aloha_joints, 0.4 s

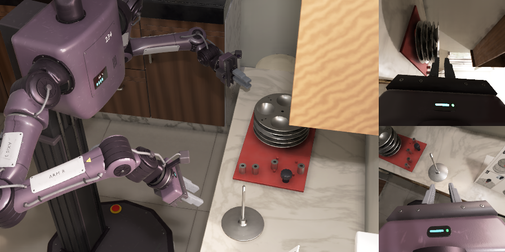R joints 36 69 -28 122 -67 -9 -89, 499 -207 218, 48 42 -77, 61 -79 -5, 34. L joints -25 16 44 95 -65 28 -85, 419 389 111, 88 -47 1, -4 -5 100, 12. Torso joints 780. Base. Camera 931 -1078 1387, -33 65 -69, 91 41 -4
[-0.438, 0.285, 0.775, 1.655, -1.141, 0.491, -1.482, 0.11, 0.628, 1.206, -0.486, 2.131, -1.177, -0.162, -1.549, 0.31, 0.780, 0.000, 0.000, 0.000]

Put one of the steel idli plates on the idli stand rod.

[-0.373, 0.269, 0.709, 1.614, -1.098, 0.433, -1.447, 0.14, 0.697, 1.159, -0.527, 2.136, -1.280, -0.262, -1.472, 0.31, 0.780, 0.000, 0.000, 0.000]
